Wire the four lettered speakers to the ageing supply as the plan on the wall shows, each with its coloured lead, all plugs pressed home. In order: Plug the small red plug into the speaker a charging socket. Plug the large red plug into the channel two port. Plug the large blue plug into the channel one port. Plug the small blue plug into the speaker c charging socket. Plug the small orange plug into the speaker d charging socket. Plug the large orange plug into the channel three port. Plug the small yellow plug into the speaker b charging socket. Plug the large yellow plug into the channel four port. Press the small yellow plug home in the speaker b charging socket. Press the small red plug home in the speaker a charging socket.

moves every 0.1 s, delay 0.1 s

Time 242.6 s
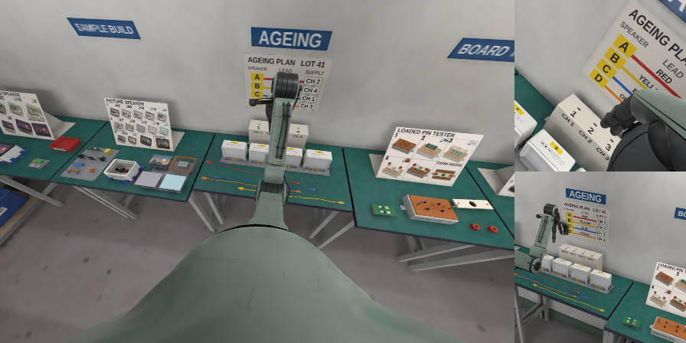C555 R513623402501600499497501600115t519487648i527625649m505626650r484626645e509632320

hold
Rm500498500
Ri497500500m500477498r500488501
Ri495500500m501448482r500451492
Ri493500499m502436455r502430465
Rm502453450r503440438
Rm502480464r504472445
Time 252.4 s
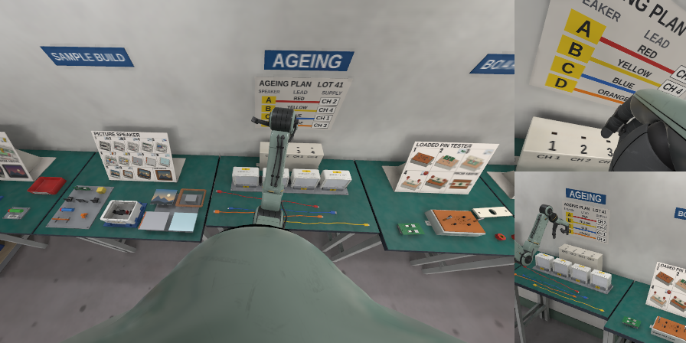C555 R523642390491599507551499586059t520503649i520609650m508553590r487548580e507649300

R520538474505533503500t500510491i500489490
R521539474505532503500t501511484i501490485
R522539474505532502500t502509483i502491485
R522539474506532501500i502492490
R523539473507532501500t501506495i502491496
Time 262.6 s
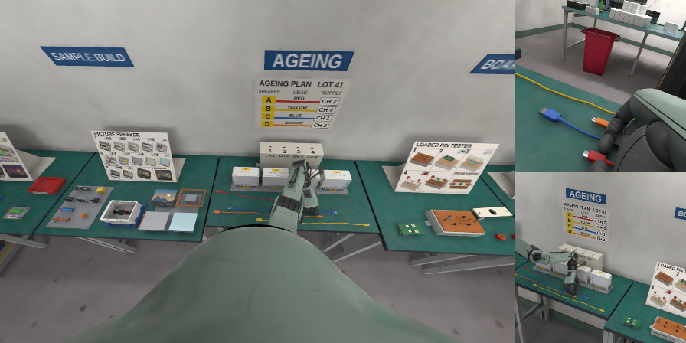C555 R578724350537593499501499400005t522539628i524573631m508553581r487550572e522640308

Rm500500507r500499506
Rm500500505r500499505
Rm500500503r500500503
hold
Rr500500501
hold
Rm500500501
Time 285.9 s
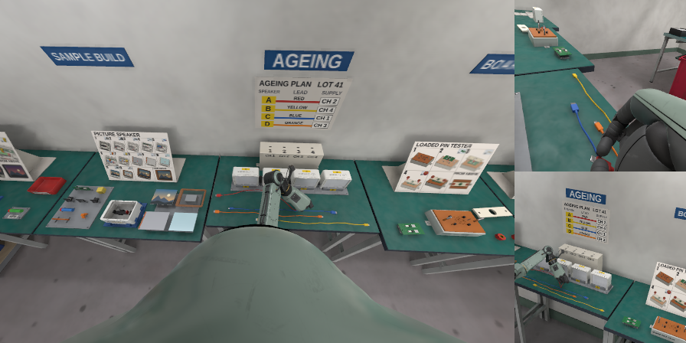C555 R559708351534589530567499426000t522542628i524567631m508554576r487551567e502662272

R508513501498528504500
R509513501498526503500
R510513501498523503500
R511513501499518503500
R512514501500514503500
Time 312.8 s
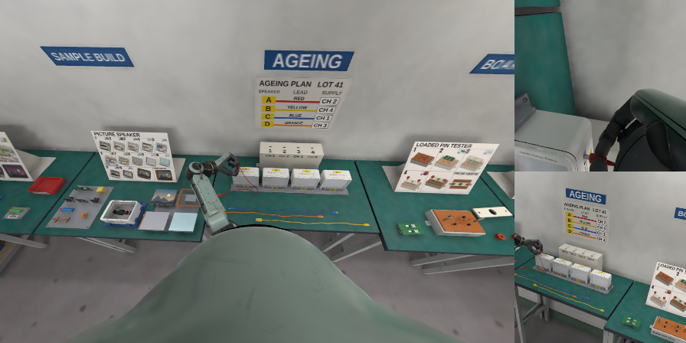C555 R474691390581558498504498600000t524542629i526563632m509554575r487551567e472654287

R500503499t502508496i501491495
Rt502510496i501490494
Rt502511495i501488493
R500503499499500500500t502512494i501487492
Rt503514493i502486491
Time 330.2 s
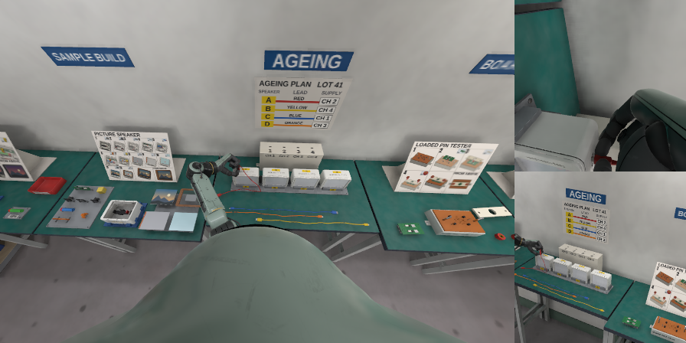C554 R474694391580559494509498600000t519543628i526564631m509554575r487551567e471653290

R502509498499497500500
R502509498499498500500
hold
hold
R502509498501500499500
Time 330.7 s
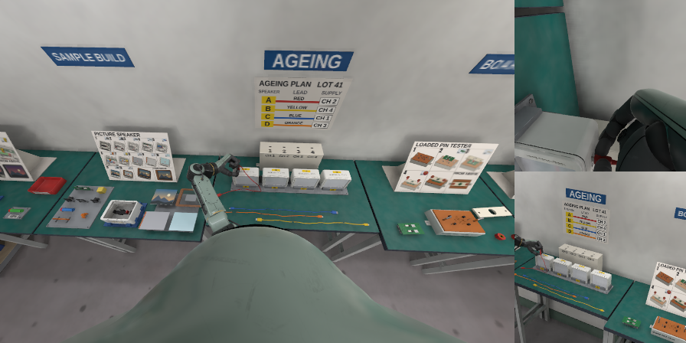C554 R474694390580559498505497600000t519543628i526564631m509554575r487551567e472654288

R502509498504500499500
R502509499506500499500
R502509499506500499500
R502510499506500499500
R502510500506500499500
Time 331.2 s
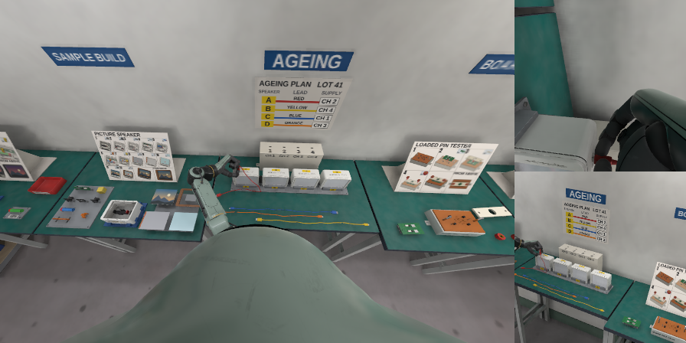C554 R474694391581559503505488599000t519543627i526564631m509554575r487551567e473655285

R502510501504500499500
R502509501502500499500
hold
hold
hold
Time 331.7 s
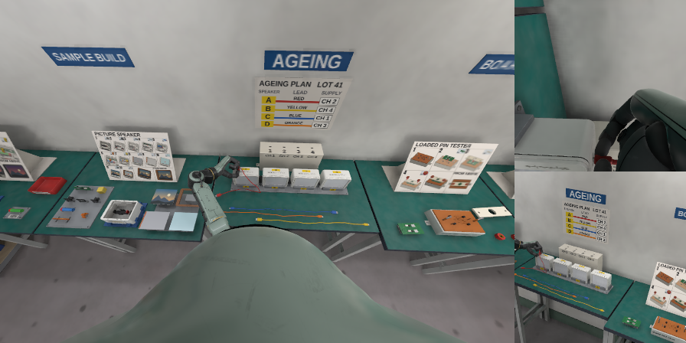C554 R474694391581558508504480598000t519543627i526564631m509554575r487551567e474656284

R502509500499498500500
R502509500499497500500
R502510499
R502510498
R502510499499503499500
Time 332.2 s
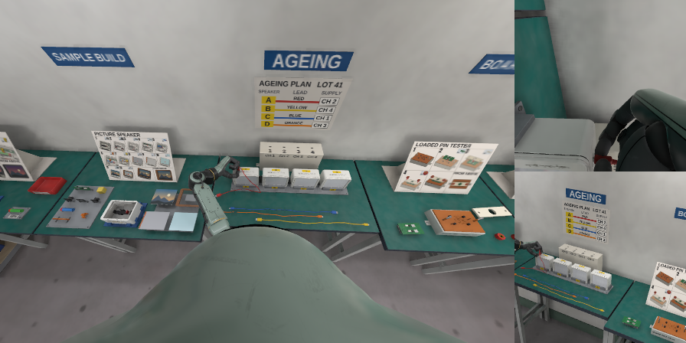C554 R474694390581558510502480598000t519543627i526564631m509554575r487551567e474657282

R502510499499506499500
R502510498499503500500
R502510498499499500500
R502510498499498499500
hold
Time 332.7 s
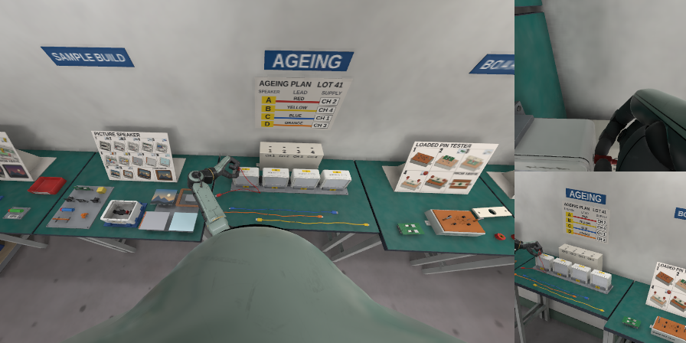C555 R474694390581558507506480598000t519543628i526565632m509554575r487551567e474656283

R502510499
hold
hold
R502505499t503507497i501491495
R503500499498500500500t500499500i500499500
R502499499i500501500
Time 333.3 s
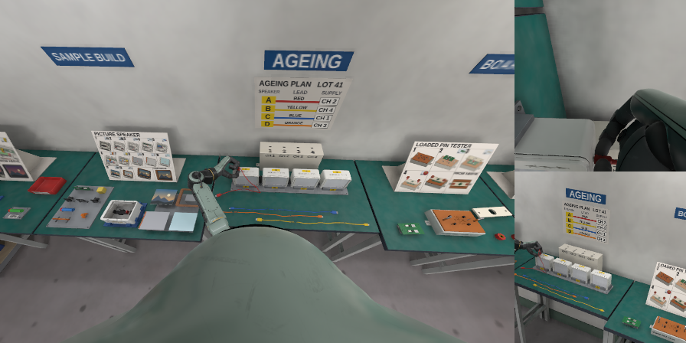C555 R474694390581558508504480598000t519543628i526564632m509554575r487551567e474656283

Rt500499500
R501499499t500499500i500501500
Ri500501500
Rt500495500i500505499m500500501r500500501
R500499500t501492501i498512499m500499506r500498506
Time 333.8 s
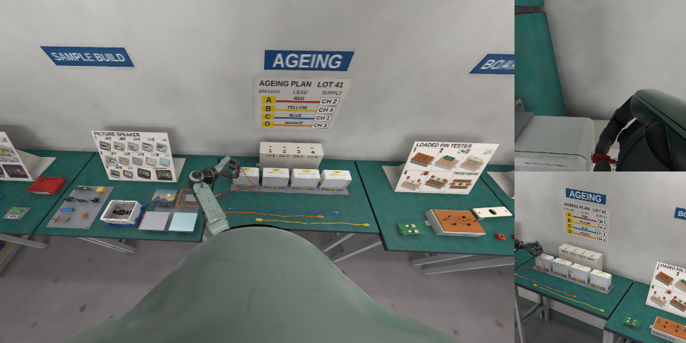C555 R474693389581558507505481598000t519541628i526567632m509554575r487551567e474656282

R497498500t502489501i497514498m499499507
R493497501t503490501i498511499m499500507r500499506
R490494501i499505500m499500507r500499506
R489489500t501498500m500500507r500499506
R489483496t501501500m500499505
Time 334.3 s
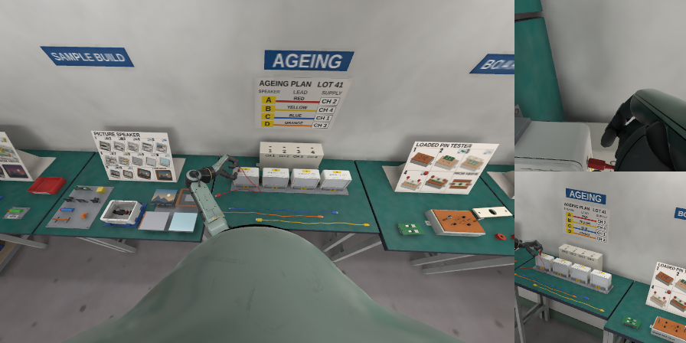C555 R471691389581558507505481598020t522528629i523582630m508553585r487549577e473656283

R490478490t500502500
R492475483499499503500t500502500m500500501
R493474477499498506500
R494478472497497510500
R494482470496497514500
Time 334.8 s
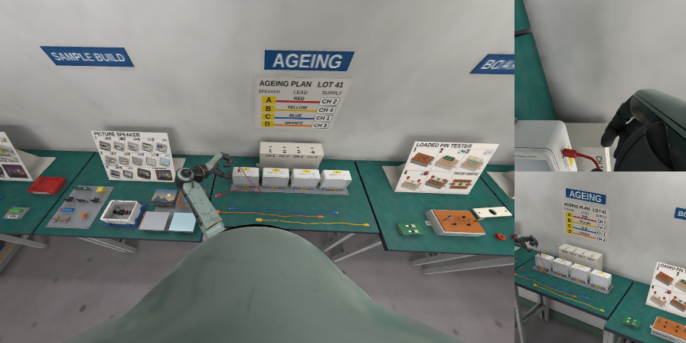C555 R466679381577563509503483598018t522530629i523582631m508553589r487548579e473658278

R494492470495496519500
R494503471494494524500
R494514476494493528500
R493522481494493530500
R493529486494493530500
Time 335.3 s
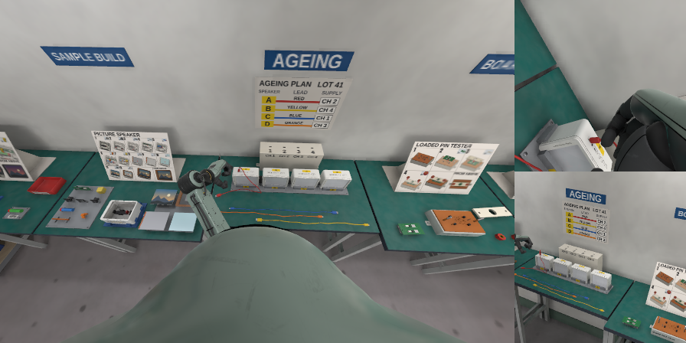C555 R460680366542590509497492600018t522530629i523582631m508553589r487548579e483663266

R493534490495494529500
R493536493496494528500
R492536497496494527500
R492536500495494526500
R492536503495494524500
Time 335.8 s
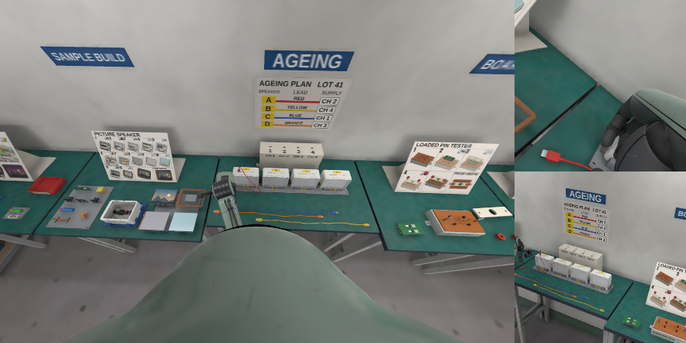C555 R454697362495600503487497599018t522531629i523582631m508553589r487548579e494666254

R492535506495494522500
R492533508495494520500
R494528509496494516500
R497517506498497509500
hold
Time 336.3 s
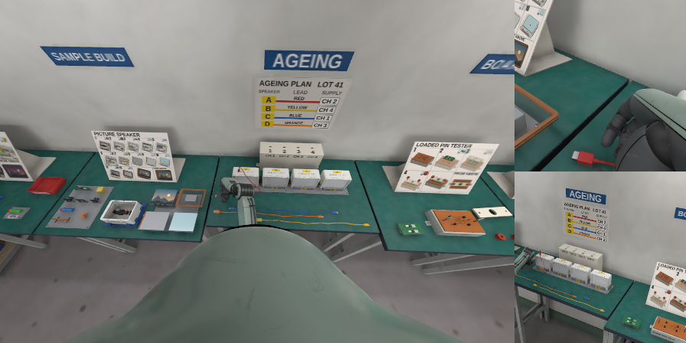C555 R448715364459591490475500597018t522531629i523582631m508553589r487548579e495665257

hold
hold
R495506504t500501500i500498500
R490511507500499501500t501500500i500499500
R489514507t500503499i500496499m500500499r500500499
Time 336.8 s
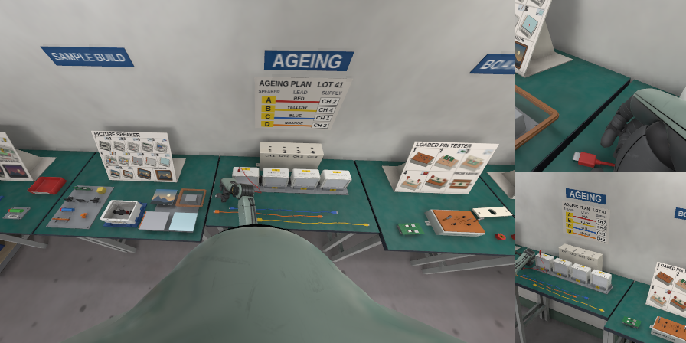C555 R447717365456589490475499597017t522531629i523582631m508553589r487548579e495665258

R491515506501499500500t500501500i500498500m500500501r500500501
R494514503t500501500m500500501
R497512500t500505499i501495498m500500498r500500498
R499508500t500500501i500499500m500500499r499500500
R499505500t500500501i500501500m500500501r500500501
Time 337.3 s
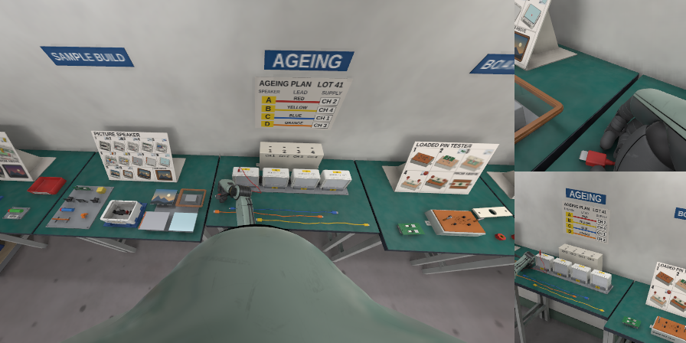C555 R443725368456589489473499596011t523534628i524577630m508553588r487549579e494665262

Rm500500502r500500501
R500505499t499499501m500500501
hold
Rt498498502
Rt499500502i500499501
Rt499504501i500496500
hold
R499505499i501495500
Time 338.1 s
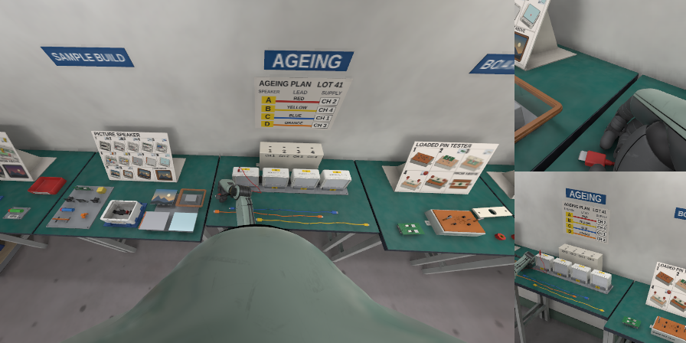C555 R443725368456589489474498596011t523535628i523578630m508552590r486548580e494665263

Ri500496501
Ri500496501
Rt498502501i500495500
Rt499503500i501495500
Ri500498500
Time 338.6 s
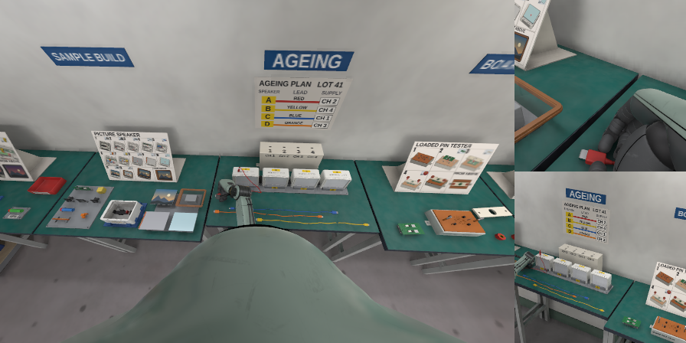C555 R443725368456589490474498596005t524538628i524571631m508552590r486548579e494665263

Rt498501500i500498499m500500499
Rt499503499i501496498m500500497r500500498
Rt499505498i501494497m500500496r500500496
Rm500500496
Rm500500496r500500496
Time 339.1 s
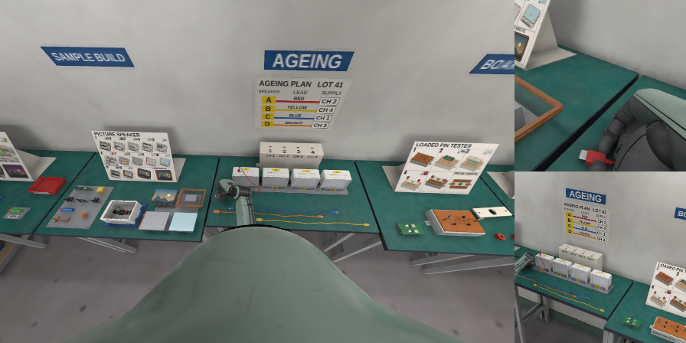C555 R443725368456589490474498596003t524538628i525569630m508552588r486549578e494665263

Rm500500496r500500497
Rm500500496r500500497
Rm500500496r500501497
hold
R500504499m500500496r500501497
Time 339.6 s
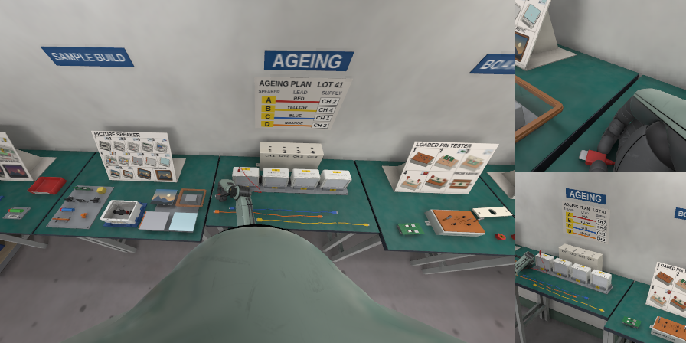C555 R443725368456589490474498596003t524539627i524569630m508553581r486549573e494665263

R500502499
R500500499m500501497r500501497
R500497499
R500492499i501495498m500501499r500501498
R501488500t500502500i501497499r500501500
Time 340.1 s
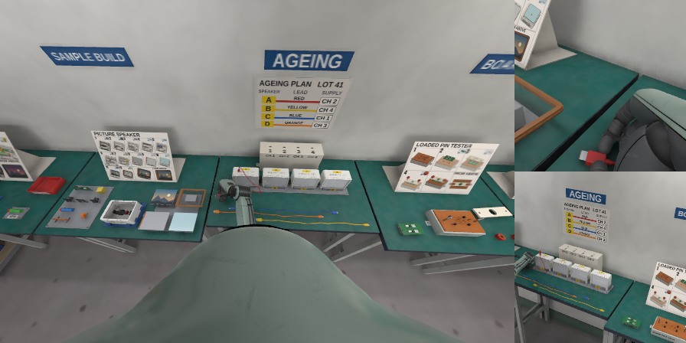C555 R443724367456589489474498596003t523539628i524569630m508553576r486550568e494665262

R501489500m500500502r500500502
R500493500m500499504r500499503
Rr500499503
Ri500498499m500500503
hold
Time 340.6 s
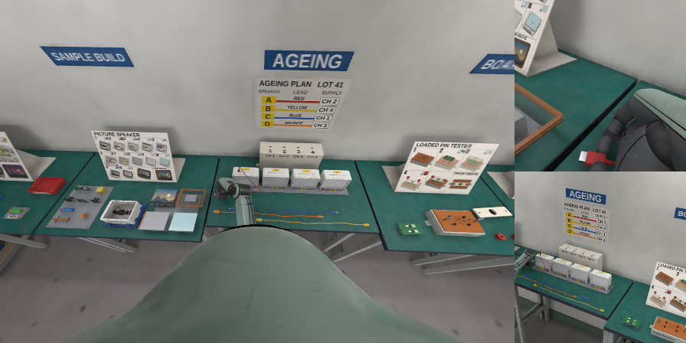C555 R443720367456589489474498596004t523538628i525569631m508553579r486550570e494665261

R501498500
R503490496501498497500
R506481490502495495500
R511472487504492492500i500497499r500500501
R516466487506489488500
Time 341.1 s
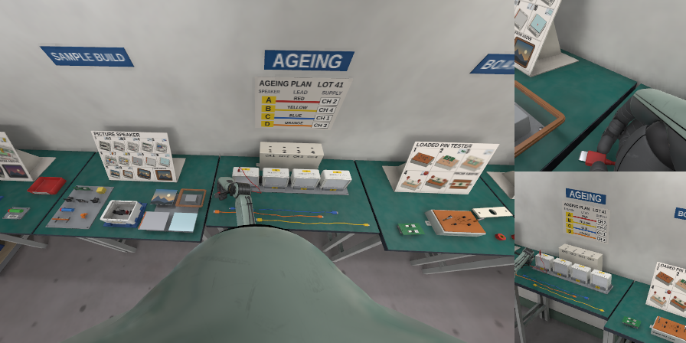C555 R445716365460591489470498595004t523538629i525569631m508553581r486550571e495665259

R522461489508486485500t501504498i501496498m500500499r500500499
R528458493510484483500m500500497r500501498
R531457500511483482500t501505498i501495498r500501497
R532458506513483482500i501495497m500501497r500501497
R533461513515483482500
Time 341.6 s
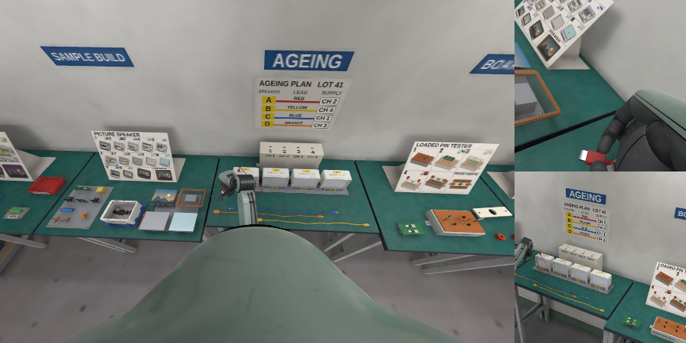C555 R459695361489599500445494584003t523539628i525569631m508553578r486551570e495665257

R535464518516484483500t501506498i501494497
R536465521517484484500m500500499
R537468523517485485500
R539472525517486487500
R541476526517486489500t500505498i500495498
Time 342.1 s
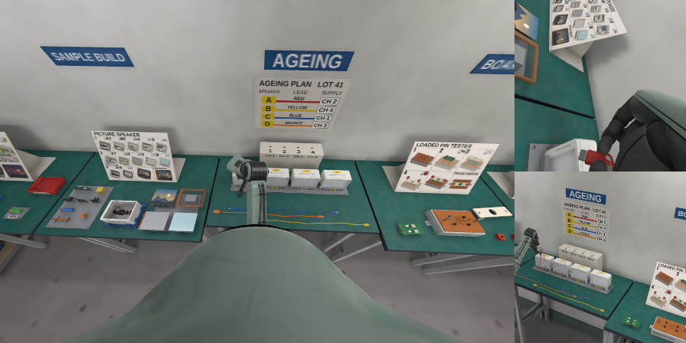C555 R480674372515593533421492560003t524539628i525569631m508554576r486551568e497664265

R543482529517487490500
R544486531516487491500i501495498
R545489532516488493500i501494497
R546491532516488495500i501495497
R546495533515488495500i501494497
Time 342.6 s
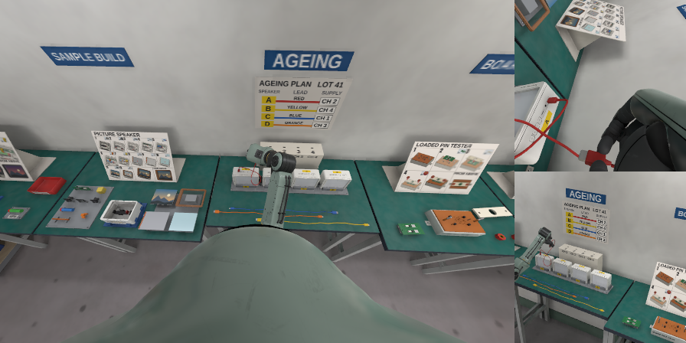C555 R504664390517575564407491535003t523539628i524569631m508554576r486551568e505662274

R545498534515489496500t501504499i501496498
R541502534513491498500t500503499i500497499m500499502r500500501
R536505533512492499500m500499503r500499502
R530509530510493499500t500504498i501496498
R525514527508495499500t501505498i501495497m500501500
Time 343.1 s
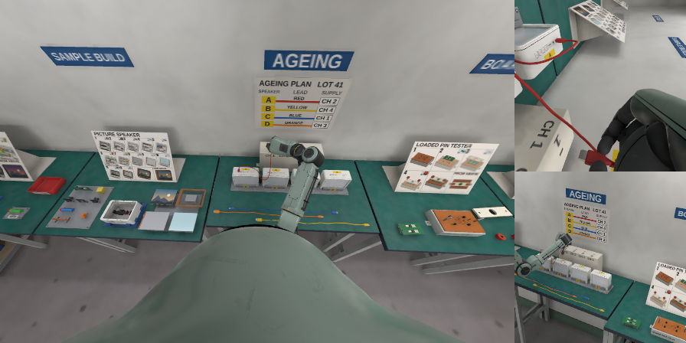C555 R527663410505554584401490512003t523539628i524569631m508553578r486551569e518654287

R520516523506496499500m500501498r500501499
R514516519504497500500t501506498i501494497r500501498
R509514513503498500500
R503512507t500506498m500500499
R500508503t500505498i501495498
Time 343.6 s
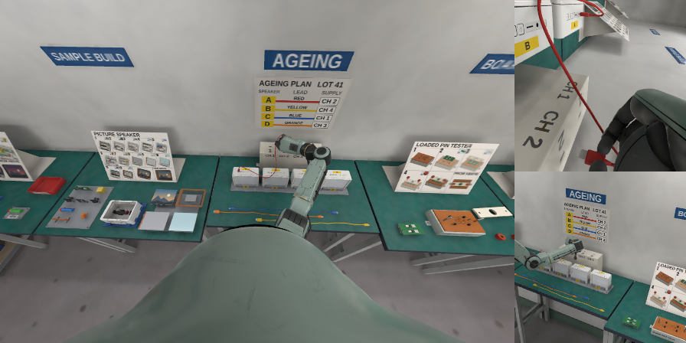C555 R537670422498545589401489503003t524539628i524569631m508554577r486551568e527646298

R499503501t500503499i501497499
Rm500499502r500499502
Rm500499504r500499503
Ri500497498r500499503
R500501500500500499500m500500503
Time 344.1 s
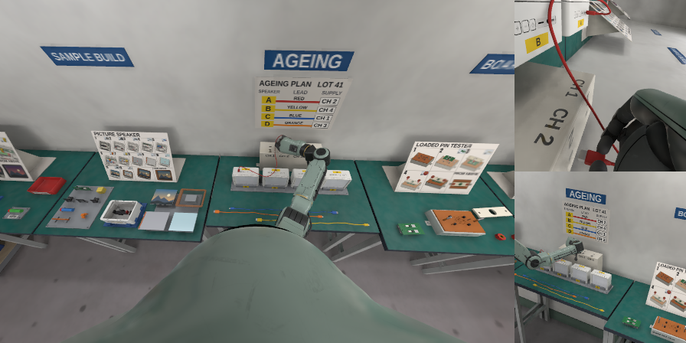C555 R537672423498545589401489503003t523539629i525569631m508553577r486551569e527646299

R500504501501500498500
R499505502502500497500
R499505503502500497500
R500505502
R500505501
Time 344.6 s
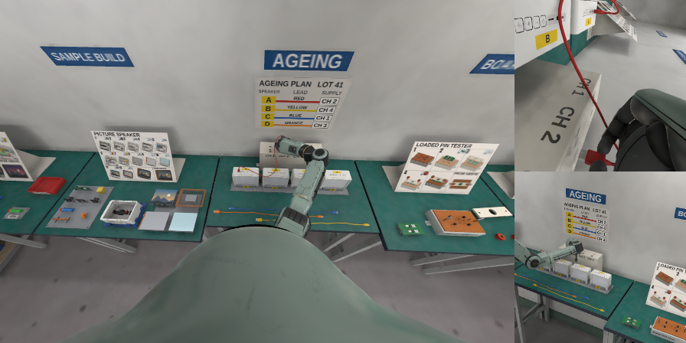C555 R537674424500543590400493503003t523539629i524569631m508553581r486550571e526646299

R500504500
R500503500
hold
Rr500500501
Ri501496498m500500499r500500501
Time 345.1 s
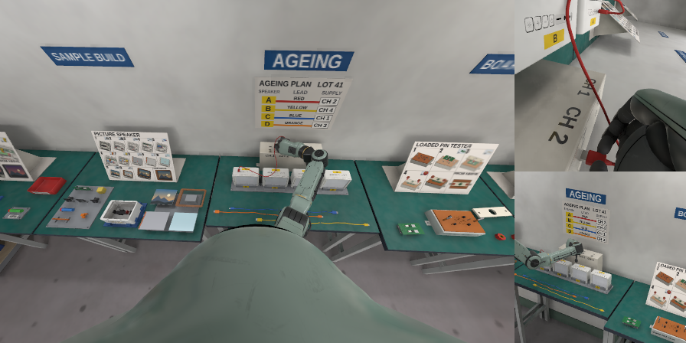C555 R537676424500542591400493503003t523539628i524569631m508553581r486550571e526646299

Rt501504498i501495498m500500498r500500499
Rt501505498m500500497r500501497
Ri501494498m500501497
Rt501506498i501494497m500501497r500501498
R500502500501499500500t501509497i501491496m500500499
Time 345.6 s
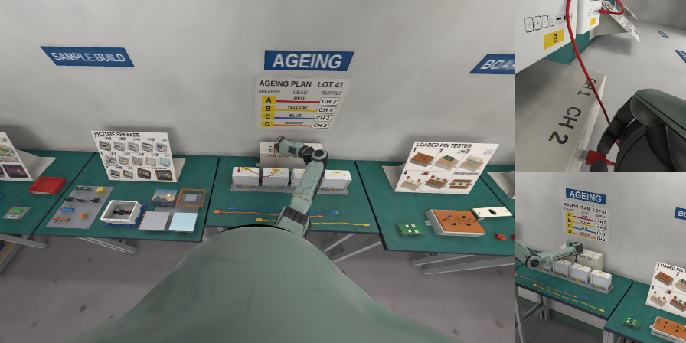C555 R537676424500542591400493503003t523539628i524569631m508553578r486551570e526646299

R500502500501497500500t502512495i502489494
R500503500500496500500i502488494
R500503500499495500500m500500499r500500499
R500504500499498500500
R500504500500504500500t502512495
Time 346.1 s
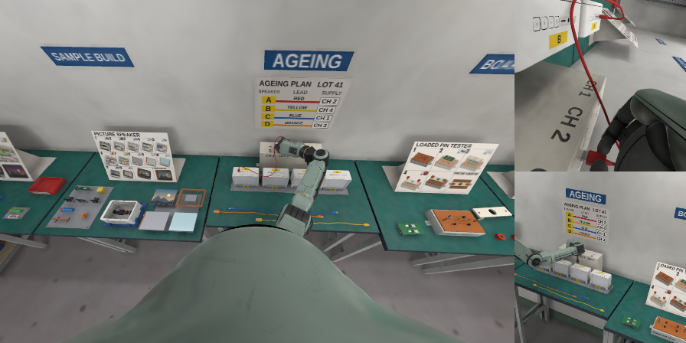C555 R537676424495542591400493498002t523540628i524569631m508553577r486551568e528643301

R499504499500509500500
R499503499500510500500
hold
R500503500500498500500
R501503501500494500500
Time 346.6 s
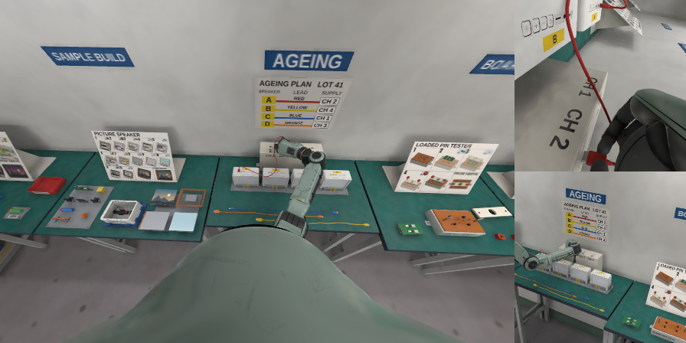C555 R537676424505542591401493508002t522540628i524569631m508554576r486551567e525648297

hold
R500503500
hold
hold
hold
